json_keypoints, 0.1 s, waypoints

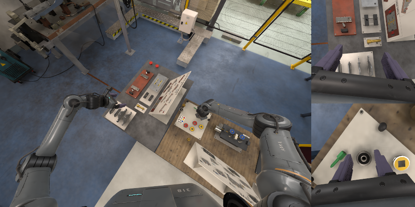R 418 -421 34, 8 -33 -94, -97 -24 0, 52. L 524 229 249, 37 -41 -84, -77 -64 -3, 94. Camera 216 -4 930, 36 -3 -93, -8 -100 0
{"right": {"points": [408.4, -380.6, 146.7, 452.9, -412.1, 33.9, 383.3, -429.3, 34.0]}, "left": {"points": [479.8, 277.9, 349.7, 480.4, 192.8, 247.7, 568.2, 265.4, 251.2]}}

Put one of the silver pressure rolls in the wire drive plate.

{"right": {"points": [407.2, -384.5, 142.4, 452.2, -416.2, 29.9, 382.6, -433.4, 29.7]}, "left": {"points": [479.7, 277.3, 350.4, 480.2, 192.1, 248.5, 568.0, 264.7, 252.0]}}
